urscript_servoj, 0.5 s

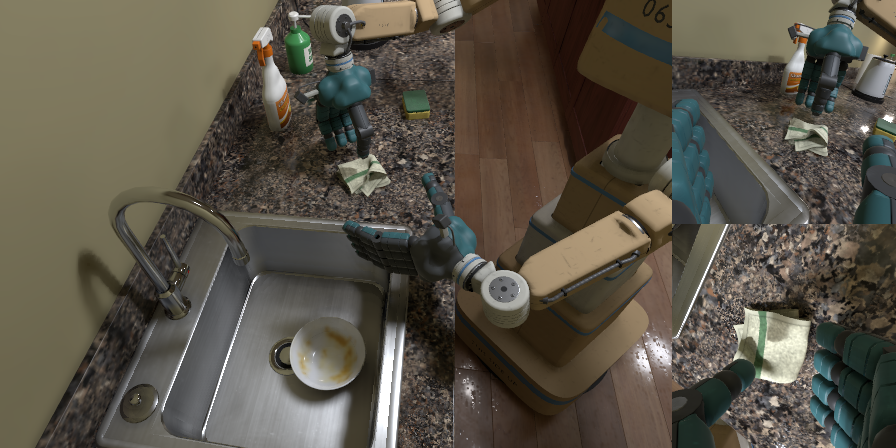R joints 20 45 86 -121 102 -75, 505 -424 960, 4 25 -97, -14 -96 -25, 59, tips 0 -44 181, 43 42 184, 14 42 184, -14 42 184, -43 42 184. L joints 45 -5 33 89 -74 -1, 592 -168 991, 0 -99 -11, -97 -2 23, 156, tips 0 97 180, 43 -93 183, 14 -93 183, -14 -93 183, -43 -93 183. Torso joints 630. Camera 974 258 1650, -32 -56 -77, -81 58 -8
servoj([0.3566, 0.7811, 1.4982, -2.1085, 1.7872, -1.3041]) # right
rq_move(158) # right
set_thumb([0.000, -0.044, 0.181]) # right
set_index([0.043, 0.042, 0.184]) # right
set_middle([0.014, 0.042, 0.184]) # right
set_ring([-0.014, 0.042, 0.184]) # right
set_little([-0.043, 0.042, 0.184]) # right
servoj([0.7851, -0.0803, 0.5711, 1.5559, -1.2973, -0.0188]) # left
rq_move(0) # left
set_thumb([0.000, 0.097, 0.180]) # left
set_index([0.043, -0.093, 0.183]) # left
set_middle([0.014, -0.093, 0.183]) # left
set_ring([-0.014, -0.093, 0.183]) # left
set_little([-0.043, -0.093, 0.183]) # left
set_torso([0.630])

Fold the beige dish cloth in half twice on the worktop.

servoj([0.3734, 0.7612, 1.4962, -2.1491, 1.8124, -1.3096]) # right
rq_move(144) # right
set_thumb([0.000, -0.049, 0.181]) # right
set_index([0.043, 0.046, 0.184]) # right
set_middle([0.014, 0.046, 0.184]) # right
set_ring([-0.014, 0.046, 0.184]) # right
set_little([-0.043, 0.046, 0.184]) # right
